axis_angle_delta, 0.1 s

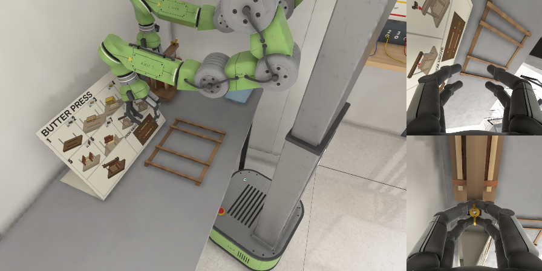R 585 69 172, 1 0 -100, -94 -34 -1, 0, tips 18 -6 145, 18 7 146, -18 7 146, -18 -6 146. L 375 308 160, -27 -7 -96, -78 -57 26, 46, tips 18 30 146, 18 -31 147, -18 -31 146, -18 31 146. Base. Camera -200 742 819, 41 -54 -74, -79 -61 0

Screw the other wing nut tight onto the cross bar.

right position: -0.2 0.1 -0.3; rotation: 0.00 0.00 -1.00 27.0; thumb: 0.0 2.8 -1.9; index: 0.0 -4.1 -3.1; middle: 0.0 -4.2 -3.3; ring: 0.0 4.1 -3.2
left position: 0.0 0.0 0.0; gripper: 4.6; thumb: 0.0 0.0 0.0; index: 0.0 -0.1 -0.1; middle: 0.0 0.0 0.0; ring: 0.0 0.0 0.0
base: 0.0 0.0 0.0
